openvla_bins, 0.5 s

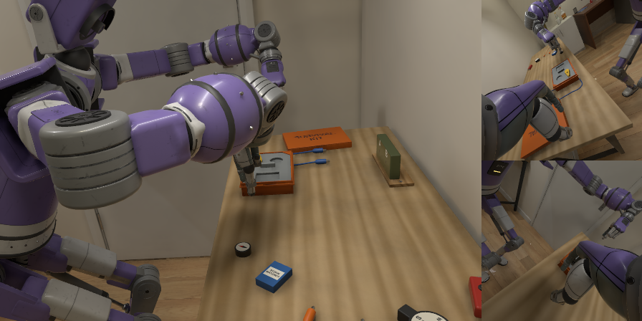R 12 43 814, 12 91 41, -24 -37 90, 29, tips 15 16 124, 15 77 125, 7 44 74, -10 40 66. L 91 -149 1185, 11 91 41, -5 -40 91, 22, tips 16 -21 125, 15 -72 126, 7 -43 74, -10 -40 66. Base. Camera 451, -11 -91 -41

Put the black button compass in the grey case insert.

122 148 90 137 192 157 78 128 128 128 128 128 128 128 128 128 128 128 128 128 128 128 128 128 128 57 128 128 128 128 128 128 128 128 128 128 128 128 128 128 128
